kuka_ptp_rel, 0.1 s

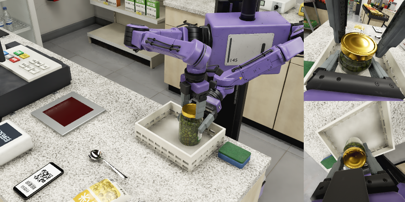R joints 123 61 72 100 65 121 -122, 492 -306 146, 0 -1 -100, -88 -47 1, 70. L joints 113 -18 63 83 20 41 97, 493 -307 83, 62 -68 -39, -74 -67 0, 83. Torso joints 654. Camera 1414 -503 815, -82 5 -56, 7 100 -1

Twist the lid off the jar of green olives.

R: PTP_REL {A1 0.31, A2 -0.07, A3 -0.02, A4 -0.12, A5 0.00, A6 0.35, A7 -0.24}
R: GRIP(60.3)
L: GRIP(73.1)
